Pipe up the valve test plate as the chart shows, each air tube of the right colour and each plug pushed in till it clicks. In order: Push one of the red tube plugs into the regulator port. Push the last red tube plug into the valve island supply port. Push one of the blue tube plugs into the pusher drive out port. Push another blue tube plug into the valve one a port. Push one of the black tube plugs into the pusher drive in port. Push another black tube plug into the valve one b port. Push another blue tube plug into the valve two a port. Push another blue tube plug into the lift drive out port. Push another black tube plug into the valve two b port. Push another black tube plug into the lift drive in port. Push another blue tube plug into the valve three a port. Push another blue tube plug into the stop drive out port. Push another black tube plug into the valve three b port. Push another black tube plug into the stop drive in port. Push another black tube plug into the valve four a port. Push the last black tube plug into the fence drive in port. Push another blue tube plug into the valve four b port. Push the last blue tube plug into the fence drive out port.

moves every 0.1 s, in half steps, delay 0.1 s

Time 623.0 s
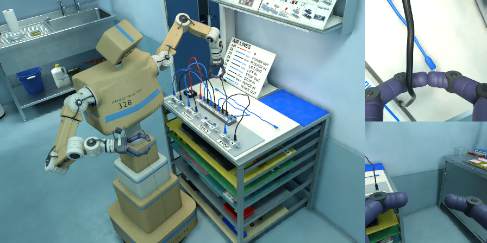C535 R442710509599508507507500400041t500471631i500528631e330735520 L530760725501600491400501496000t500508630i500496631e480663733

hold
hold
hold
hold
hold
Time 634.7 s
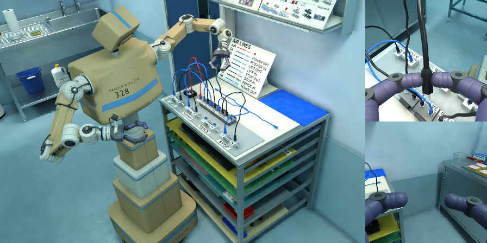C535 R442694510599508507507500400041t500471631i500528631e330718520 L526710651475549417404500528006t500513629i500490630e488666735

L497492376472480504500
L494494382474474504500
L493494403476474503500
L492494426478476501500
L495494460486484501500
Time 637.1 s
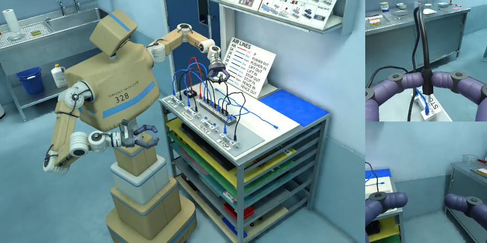C535 R453694502598508517517500402041t500471631i500528631e343719498 L525708619505526404400500495006t500513629i500490630e479677728

B536457567
B539455571
B541452576
B542451578
B544449581
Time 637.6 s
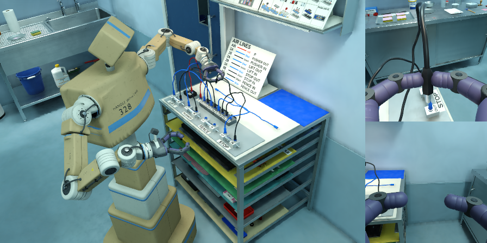C535 R484694490590508543544500410041t500471631i500528631e377719458 L522708622531526409405500468006t500513629i500490630e450677716

B546447584
B544448582
B544449582
B544450581
B542451577
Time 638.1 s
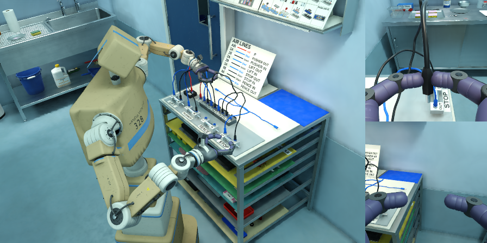C535 R521694487572508569569500428041t500471631i500528631e429719424 L517708624557526422420500440006t500513629i500490629e420677692

B540452575
B538455570
B535459565
B531463558
B528467552
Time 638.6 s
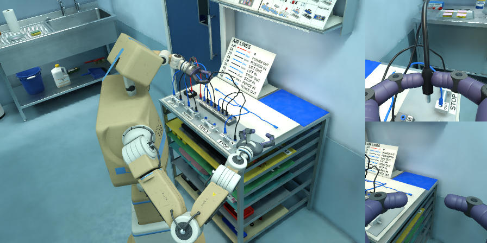C535 R554694494551508585586500449041t500471631i500528631e481718409 L513708625576526440438500421006t500513629i500490629e401677665

B523472544
B518477536
B514482527
B510487519
Lt500488493i500518489 B505494510
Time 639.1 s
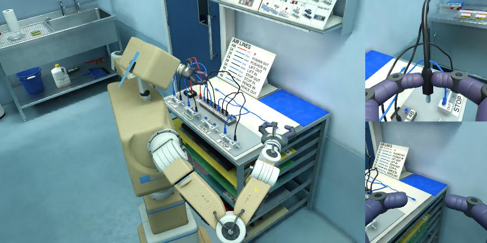C535 R570694502538508592592500462041t500471631i500528631e512719406 L511708625584526452450500413006t500513629i500490629e394677647

hold
hold
L496498501
hold
hold
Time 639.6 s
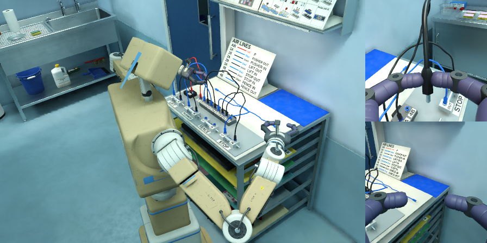C535 R572693504536508593593500464041t500471631i500528631e516719407 L510708626585526454453500412006t500513629i500490630e393677645

hold
hold
hold
hold
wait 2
L510496488496490493500
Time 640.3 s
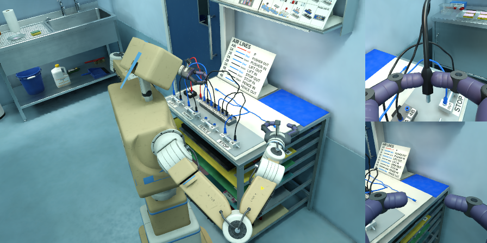C535 R573694504536508593593500464041t500471631i500528631e516719407 L510708626585526454453500412006t500513629i500490630e393677645

L521496475494480483500
L531494462492468475500
L534500458492460473500
L522542469493464479500
L507594484495472487500
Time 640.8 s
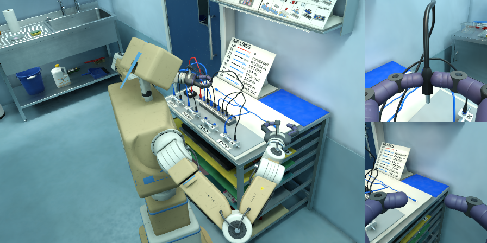C535 R573694504536508593593500464041t500471631i500528631e516719407 L518708619597508475475501403006t500513629i500490630e396678647

L497622497499484494500
L494632499502492498500e593570512
L496632499502494500500
L495626497
L499612496
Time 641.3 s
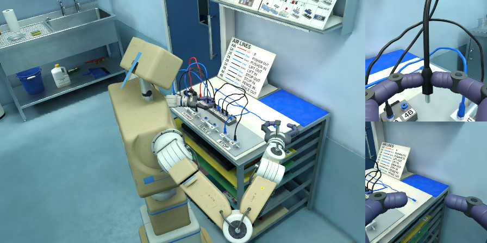C535 R573694504536508593593500464041t500471631i500528631e516718407 L518742619599505486486500401006t500513629i500490630e419693651

L501594496e530580471
L500574498500498500500e512566473
L498550498
L498526498
hold
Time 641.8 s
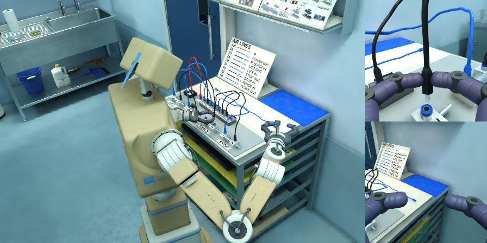C535 R573694504536508593593500464041t500471631i500528631e516719407 L518762618599504486486500401006t500513629i500490630e427711645

L500498498
hold
hold
hold
hold
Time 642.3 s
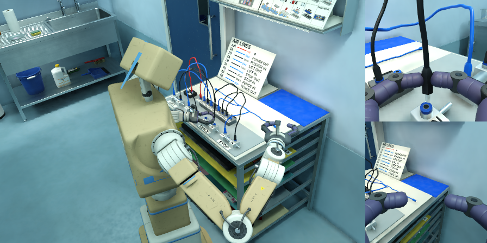C535 R573694504536508593593500464041t500471631i500528631e516719407 L518763618599505487487500401006t500513629i500490630e427712644

hold
hold
hold
hold
hold
L498498500
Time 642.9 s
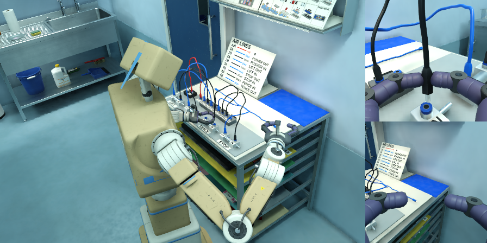C535 R573694504536508593593500464041t500471631i500528631e516719407 L518763618599505487487500401006t500513629i500490630e427712644

L498504502t500488492i500519488
L501512504t500487492i500520488
L504514501
L508514498
L504510499
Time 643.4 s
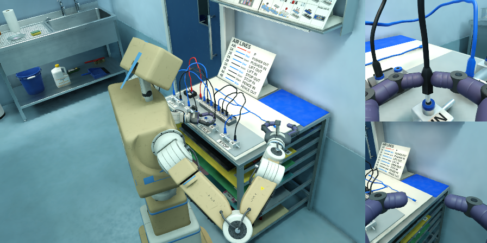C535 R573694504536508593593500464041t500471631i500528631e516719407 L519766619599505486486500401006t500513629i500490630e428714643

L498508500
L494506499
L494506499e490508494
L496508499
L496512499
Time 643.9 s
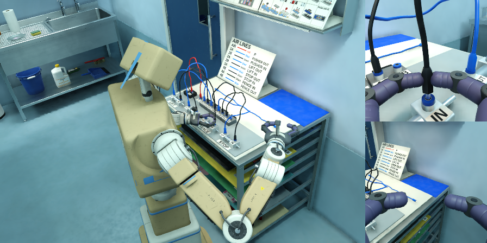C535 R573694503536508593593500464041t500471631i500528631e516718407 L519767619599504487487500401006t500513629i500490630e428716642

L496514499
L496514499
L498518498
L498522498
Li500520486
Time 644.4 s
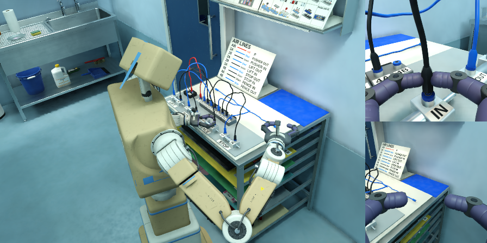C535 R573694503536508593593500464041t500471631i500528631e516718407 L519769619599504487487501401006t500513629i500490630e428718641

hold
L498500498e491504498
L498496498
hold
hold
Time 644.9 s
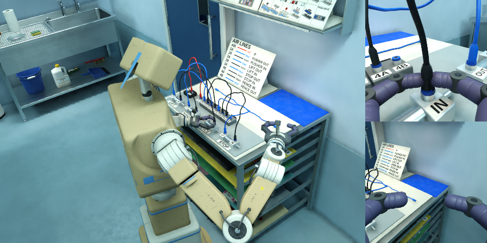C535 R573694504536508593593500464041t500471631i500528631e516719407 L519771619599505487487500401005t500512629i500491629e427719640

hold
hold
hold
L498496500
hold
hold
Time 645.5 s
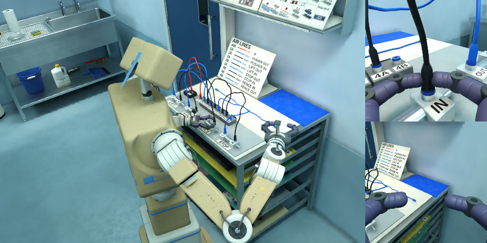C535 R573694504536508593593500464041t500471631i500528631e516718407 L519771619599505487487500401005t500513629i500491629e427719640

Lt500489493i500517490
L496494499t500492495i500513493
Lt500494496i500510495
L498494498t500495497i500508496
Lt500495497i500506497
Lt500496498i500505498
Lt500497498i500505498
Li500505498
L498496498i500504498
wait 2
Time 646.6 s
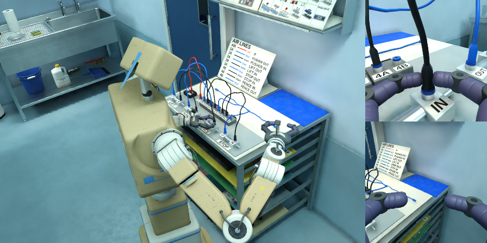C535 R573694504536508593593500464041t500471631i500528631e516718407 L518771619599505487487500401008t500514630i500490631e426719640

hold
Lt500497498
Lt500499499i500502499
Lt500501500i500499500
Lt500503500i500497500
L500498498t500505500i500495500
Lt500508500i500491499
Lt500504500i500493500
hold
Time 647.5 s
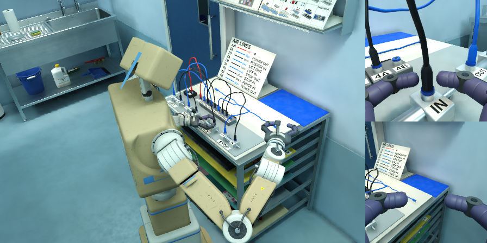C535 R573694504536508593593500464041t500471631i500528631e516718407 L518771619599505487487500401018t500520630i500485631e426719640

Lt500499500
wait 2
L494492499
L488486503
L476474503
L466460502t500503500i500496500
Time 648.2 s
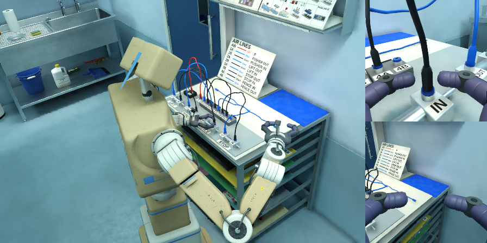C535 R573694504536508593593500464041t500471631i500528631e516719407 L517770619599505487487500401024t500521630i500480631e425718641

L462432502t500508501i500492500
L466404504
L478386501t500505500
L487378499
L496378499
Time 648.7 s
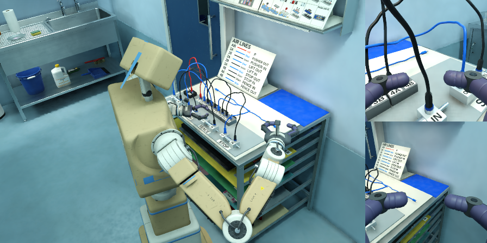C535 R573694504536508593593500464041t500471631i500528631e516719407 L510753620599506487487500401038t500528631i500473631e415701648

L498378500
L498376502500504498500
L498376502500506498500
L500378500500508498500e439420477
L502380498500510500500e440434468
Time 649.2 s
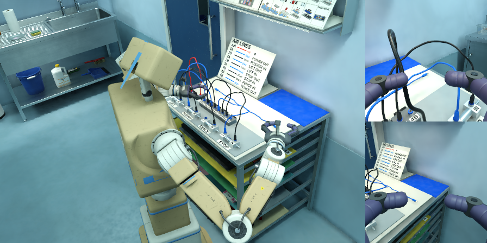C535 R573694504536508593593500464041t500471631i500528631e516719407 L509718621599505486486500401040t500529630i500472631e401676649

L521402483500516500500e467464483
L547430465500524502500
L575458450500528502500
L592478443500526502500
L598488435500524502500
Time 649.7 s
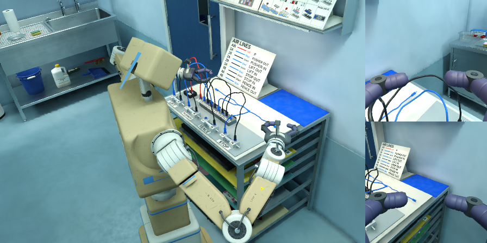C535 R573694503536508593593500464041t500471631i500528631e516718407 L518695614595506469469500405040t500529630i500472631e399671647

L595490431500522502500
L577490440500520502500
L557492452502520502500
L532496470502514502500
L510496488500506500500
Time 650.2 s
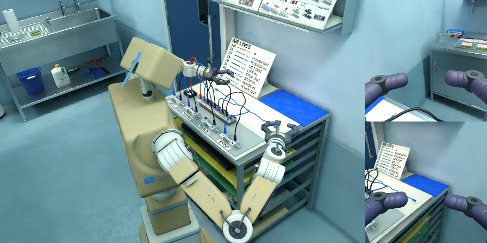C535 R573694504536508593593500464041t500471631i500528631e516718407 L540693599588508452452500412040t500529630i500472631e425687652

hold
hold
hold
hold
hold
L498500498
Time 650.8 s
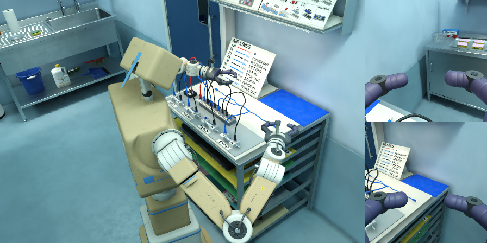C535 R573694504536508593593500464041t500471631i500528631e516718407 L542693596585508448448500414040t500529630i500472631e428688652

hold
hold
hold
B500500503
B501500510
B501499518
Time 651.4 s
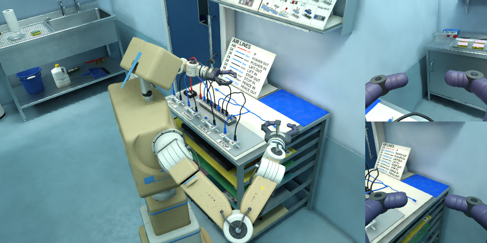C535 R573694504535508593594500465041t500471631i500528631e516718407 L542694597586508449449500414040t500529630i500472631e427688652

B501499526
B502498534
B503498543
B503498550
L498498500 B503498555
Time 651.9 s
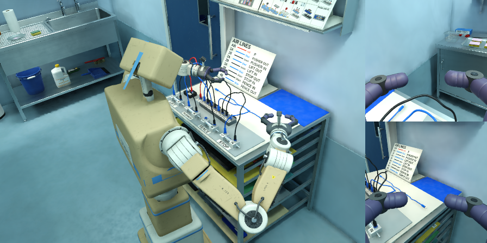C535 R574694520523508597597500477041t500471631i500528631e528718415 L532694608591508460460500408040t500529630i500472631e413688649

B504497562
B505497568
B505497572
B504497575
B505497578
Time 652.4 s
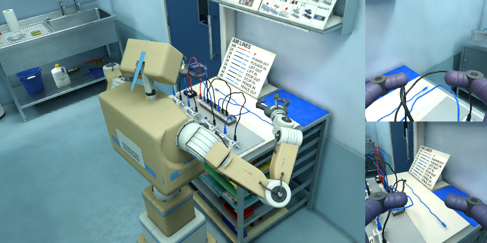C535 R571694552499508600600500501041t500471631i500528631e552718438 L508694627598508484484500401040t500529630i500472631e384688638

B505497582
B505497582
B505497583
B505497583
B505496583
